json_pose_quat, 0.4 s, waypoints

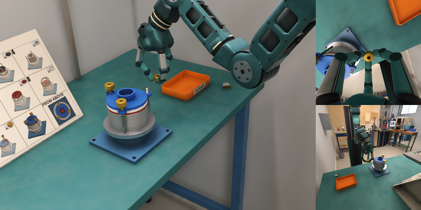R 544 -43 1006, 0 1 -100, -89 -45 0, 20, tips 0 -18 152, 17 10 151, -15 9 150. Base. Camera -68 735 1494, 54 -67 -51, -80 -59 -6
{"arm": {"position": [0.544, -0.043, 1.006], "rotation": [0.003, -0.852, 0.523, 0.001], "gripper": 0.020, "thumb": [0.000, -0.018, 0.152], "index": [0.017, 0.010, 0.151], "middle": [-0.015, 0.009, 0.150]}, "base": [0.000, 0.000, 0.000]}

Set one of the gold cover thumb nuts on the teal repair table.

{"arm": {"position": [0.552, -0.065, 0.917], "rotation": [-0.001, -0.825, 0.565, -0.003], "gripper": 0.006, "thumb": [0.000, 0.000, 0.143], "index": [-0.004, -0.003, 0.138], "middle": [0.002, -0.002, 0.140]}}
